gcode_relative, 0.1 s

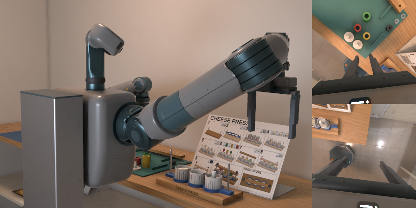R 352 -482 330, 0 0 -100, 0 -100 0, 128. L 502 260 146, 0 -1 -100, 79 -62 1, 40. Base. Camera -814 -1181 592, 69 71 -14, 72 -70 1

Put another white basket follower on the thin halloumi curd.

T2 G91 G1 X-0.1 Y8.5 Z-13.7
